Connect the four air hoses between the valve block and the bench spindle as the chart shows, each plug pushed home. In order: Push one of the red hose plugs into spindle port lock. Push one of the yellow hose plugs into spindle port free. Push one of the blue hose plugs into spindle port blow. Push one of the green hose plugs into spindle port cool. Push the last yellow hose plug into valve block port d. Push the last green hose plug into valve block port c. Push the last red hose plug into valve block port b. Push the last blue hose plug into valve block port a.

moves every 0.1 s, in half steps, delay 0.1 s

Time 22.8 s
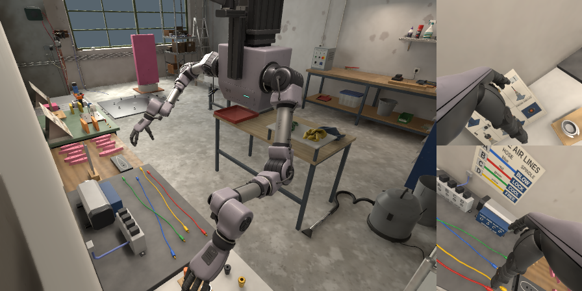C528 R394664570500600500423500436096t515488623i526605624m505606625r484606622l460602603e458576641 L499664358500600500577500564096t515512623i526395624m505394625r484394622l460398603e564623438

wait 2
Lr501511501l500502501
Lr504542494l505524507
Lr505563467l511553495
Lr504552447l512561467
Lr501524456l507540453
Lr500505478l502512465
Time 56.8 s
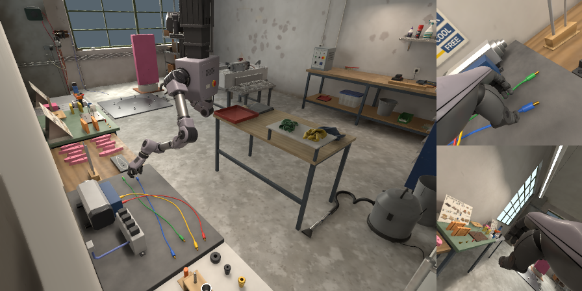C528 R379647780441576529431434531037t515521625i523573625m505573625r489540566l473538559e480669720 L371729576497600504580500559037t515479624i523427625m505427625r489460566l473462559e462648561

L498504506502508501500
hold
hold
L501512502t500499500i500501500m500502500
L503524503t500496500i500505500m500505500
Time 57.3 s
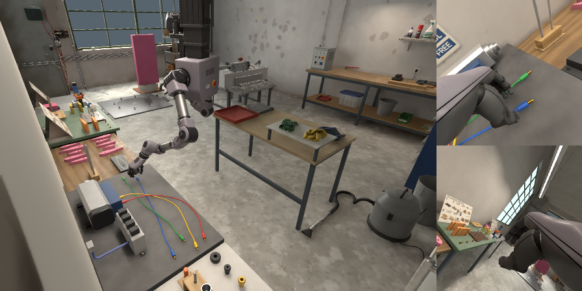C528 R379647780441576529431434531037t515521625i523573625m505573625r489540566l473538559e480669720 L371730578497600505584500554037t515479624i523427625m505427625r489460566l473462559e463648562

L501532502m500505500
L500536500t500496500i500505500m500505500
L500532500t500496500i500505500m500505500
L501524502i500505500m500505500
L500516500t500496500i500505500m500505500
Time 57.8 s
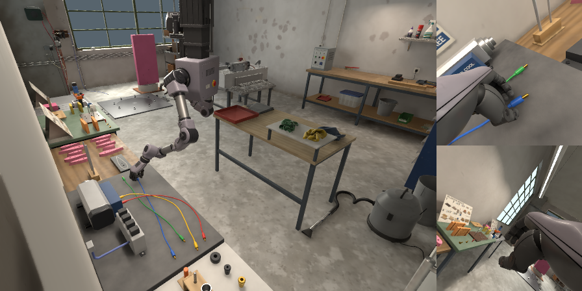C528 R379647780441576529431434531037t515521625i523573625m505573625r489540566l473538559e480669720 L371738578497600505584500554025t515474624i522434625m505435626r489460566l473462559e463652567

L500510500t500496500i500505500m500506500
Lt500496500i500505500m500505500
L502506501t500496500i500505500m500505500
Lt500496500i500505500m500505500
Lt500496500i499505500
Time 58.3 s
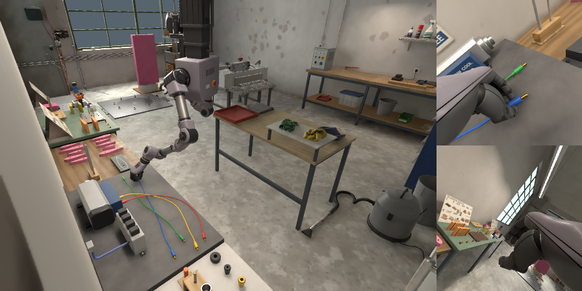C528 R379647780441575529431434531037t515521625i523573625m505573625r489540566l473538559e480669720 L370740578497600505584500554012t515469624i521441626m505443625r489460566l473462559e462653569

Lt500501500i500501500m500504501
Lt500495499i500503499m500501500
Lt501487496i500506497m500503498r500500498l500500498
Lt502480493i499509496m500505496r500500497
L506502500t502480493m500507496l500500497
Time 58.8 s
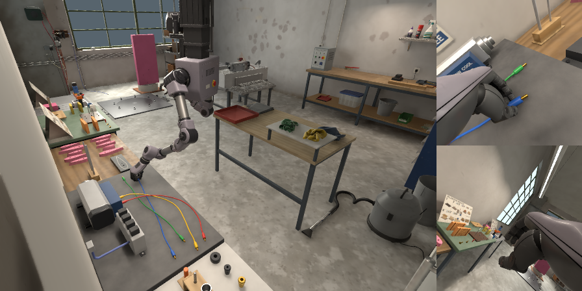C528 R379647780441576529431434531037t515521625i523573625m505573625r489540566l473538559e480669720 L371740578497600505584500554009t515468624i521443625m505445625r489460565l473462558e462653569

L505488497500490500500i499510497r500500497
L503472497500478500500r500500497l500500498
L504466495500466500500l500500498
L507474491500458500500i499511496m500508497r500500497l500500498
L509480492500452500500
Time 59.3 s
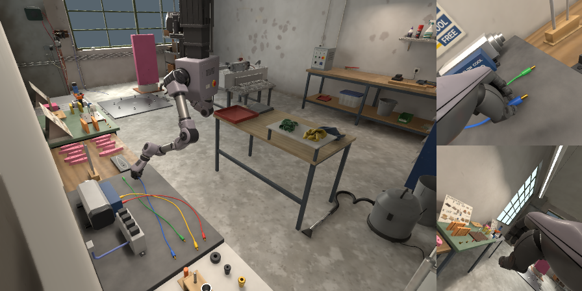C528 R379647780441575529431434531037t515521625i523573625m505573625r489540566l473538559e480669720 L372734577496600505573500569008t515467624i521443626m505445624r489460560l473462555e463653569

L511484491500452500500t502481494r500499497l500499498
L511486491498452499500
L510488488498452499500
L506488485500452500500i499511496m500509496r500499499l500499498
L505490481501452498500
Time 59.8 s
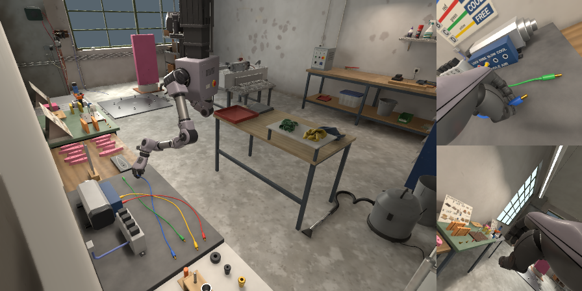C528 R379647780441575529431434531037t515521625i523573625m505573625r489540566l473538559e480669720 L374731574494600503536500593008t515467624i521443626m505445625r488459557l473461553e461656573

L503490476499450498500
L502492471498452499500t502480493r500499499l500499499
L500494463500452500500
L496496455501452498500
L493498446501452498500
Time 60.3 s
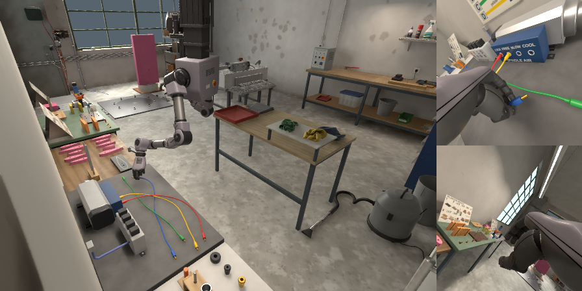C528 R379647780441576529431434531037t515521625i523573625m505573625r489540566l473538559e480669720 L375728566493600500491499600008t514467624i521443626m505445625r488457556l472460551e453657571

L490500441499452498500
L490500433498450499500
L486500434500454500500
L484502431501456498500
L481502428501458498500
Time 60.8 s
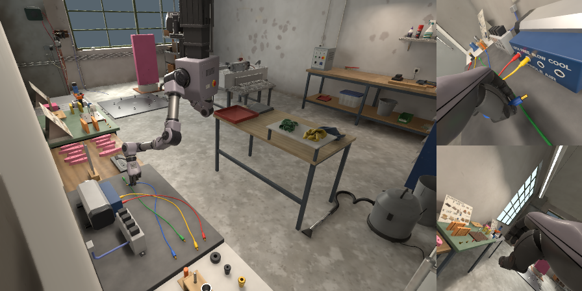C528 R379647780441576529431434531037t515521625i523573625m505573625r489540566l473538559e480669720 L372729549494600497449500586008t514467624i521443626m505445625r488457556l472460551e439652561

L476502437500474500500
L476502452500490500500
L486502475
hold
hold
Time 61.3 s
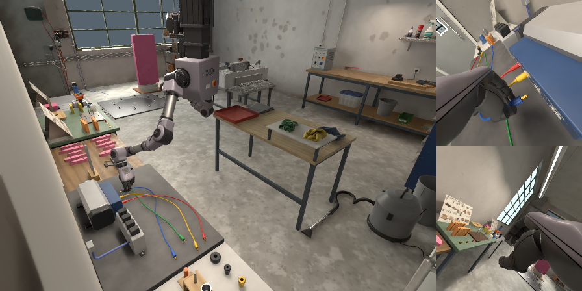C528 R379647780441575529431434531037t515521625i523573625m505573625r489540566l473538559e480669720 L367729537495600497435500576008t514467624i521443626m505445625r488457556l472460551e428647557

hold
hold
hold
L490500491501496498500
L480498482501492496500
L476496481
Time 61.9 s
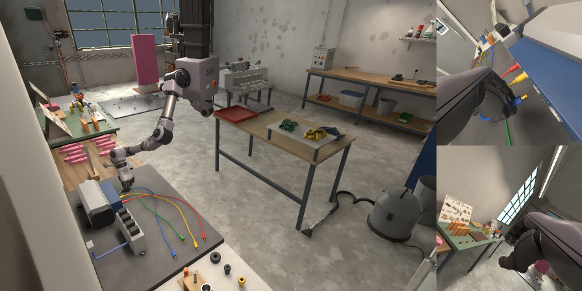C528 R379647780441576529431434531037t515521625i523573625m505573625r489540566l473538559e480669720 L366729536496600497434500575008t514467624i521443626m505445625r488457556l472460551e427648558

L484498485
L489502488
L488500490
L493500494
hold
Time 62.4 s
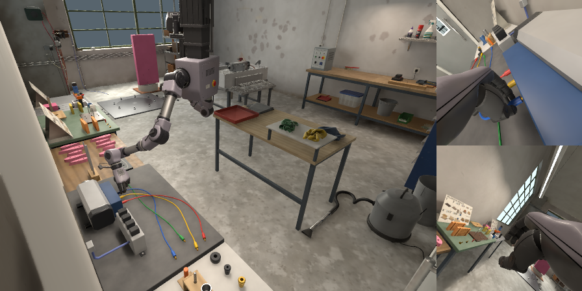C528 R379647780441575529431434531037t515521625i523573625m505573625r489540566l473538559e480669720 L362729532497600497433500574008t514467624i521443626m505445625r488457556l472460551e421648559

hold
hold
L493498496t504473489i499515494m500512493
L488496490t504471489i499516494m500513493
L484494489499500502500t505471488
L484494489m500514493
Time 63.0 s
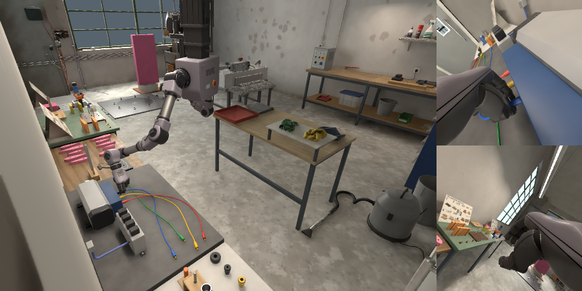C528 R379647780441576529431434531037t515521625i523573625m505573625r489540566l473538559e480669720 L361729532498600497433500574007t513467624i521444626m505445625r488457556l472460551e420648560

L484494491499502502500
L479494492499502504500
L476492491
L473490492
L474490490
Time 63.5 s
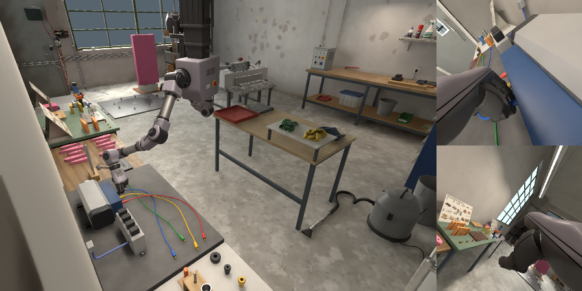C528 R379647780441576529431435531037t515521625i523573625m505573625r489540566l473538559e480669720 L360729531497600497433500574007t513466624i521443626m505445626r488457556l472460551e418648560

L474490490498502506500
L477492493t505471488i499518492
hold
hold
L487496496499502502500
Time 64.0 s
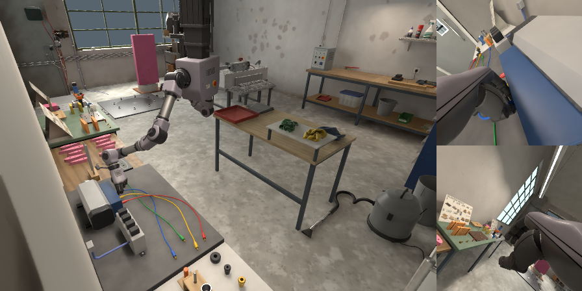C528 R379647780441576529431435531037t515521625i523573625m505573625r489540566l473538559e480669720 L358729531496600497433500574007t513465624i521442626m505444626r488457556l472460551e417648561

L497500497498500501500
L503502503500500500500
L509504507500500500500
L509504507
hold
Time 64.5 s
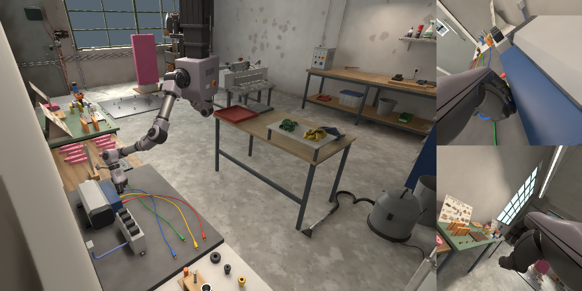C528 R379647780441575529431434531037t515521625i523573625m505573625r489540566l473538559e480669720 L359729531496600497433500574007t514466624i521443626m505445626r488457556l472460551e419648560

L507504506
hold
Li499518493
L501502502t502481493i499510496m500507495r500501502l500501502
L498500499500500500500t501499499i500496499m500493499r500501505l500501504
L500498500t501512500i501487499m500483500r500500507l501502508
L502492501t501514500i501485499m500483500r500500507
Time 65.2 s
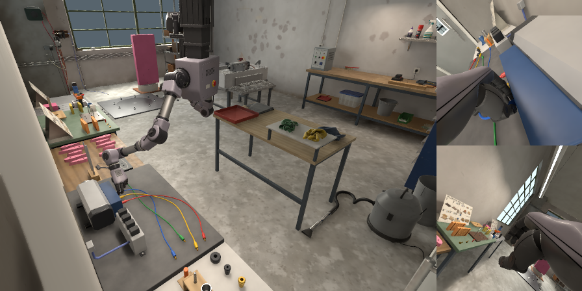C528 R379647780441575529431434531037t515521625i523573625m505573625r489540566l473538559e480669720 L359729531496600497433500574009t514466624i521441626m505443625r488458558l472461552e419648561

L509476511500508500500t500515500i501487499r500501505
L514464525498518501500t500506500i501494500m500496500r500502504l500500502
L510470536500536500500t500501500i500499500
L500482544500552500500
L490492549500562500500
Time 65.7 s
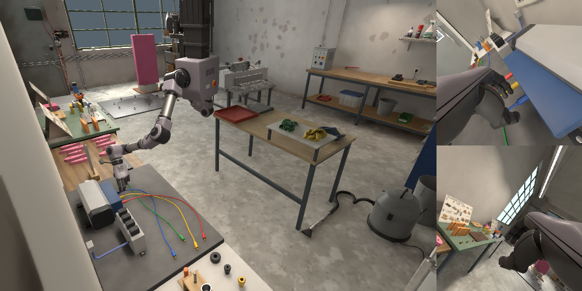C528 R379647780441576528431434531037t515521625i523573625m505573625r489540566l473538559e480669720 L361723535495600496444500583039t515480624i523426625m505427625r489460566l473462559e425645555

L487500554500564500500
L480502561502564501500
L479506567502564501500
L477508566500564500500
L477510566500564500500
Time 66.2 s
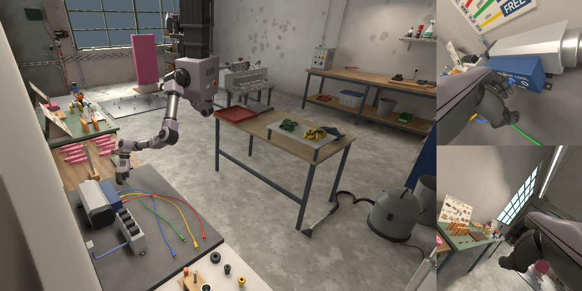C528 R379647780441576529431434531037t515521625i523573625m505573625r489540566l473538559e480669720 L357722551494600500500500600038t515480624i523427625m505427625r489460566l473462560e436649558

L477512566502564501500
L477514564501562502500
L477520564501564502500
L479524560502562501500
L480524546502552501500
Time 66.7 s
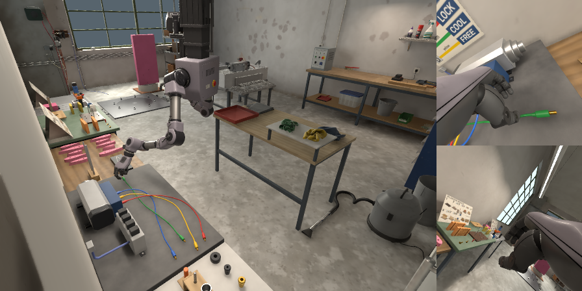C528 R379647780441576529431434531037t515521625i523573625m505573625r489540566l473538559e480669720 L351726569495600503556500583038t515480624i523427625m505427625r489460566l473462560e443655565

L487520532502536501500
L493512517502520501500
hold
hold
hold
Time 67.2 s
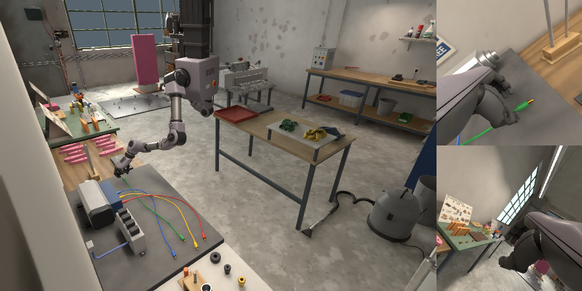C528 R379647780441576529431434531037t515521625i523573625m505573625r489540566l473538559e480669720 L348730577497600505578500563038t515480624i523427625m505427625r489460566l473462560e445656568

L501512502500500500500t500499500m500502500
L503524503t500495500i500504500m500505500
L503532503m500505500
L502534501m500505500
L500532500t500497500i500503500m500505500
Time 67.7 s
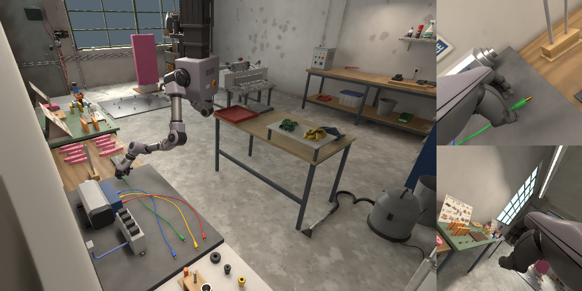C528 R379647780441576529431434531037t515521625i523573625m505573625r489540566l473538559e480669720 L349734577497600505578499563031t515476624i523430625m505431625r489460566l473462560e445658571

L500526500t500497500i500503500m500505500
L500516500t500497500i500504500m500505500
L500508500t500497500i500503500m500505500
L500506500t500497500i500503500m500505500
Lt500496500i500503500m500505500
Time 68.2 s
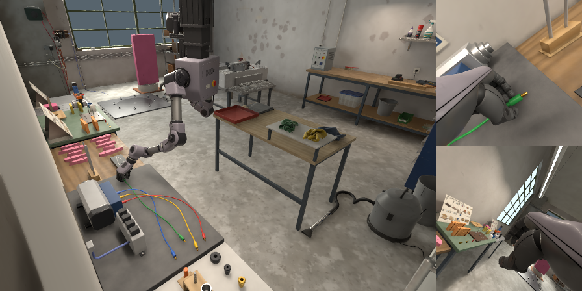C528 R379647780441575529431434531037t515521625i523573625m505573625r489540566l473538559e480669720 L348740577496600505578500563021t515472624i522434625m505438625r489460566l473462560e444660574

Li500504500m500504500
Lt499496500m500504500
Lt499496500i500504500m500504500
Lt500501500i500504500m500499500
Lt500501500
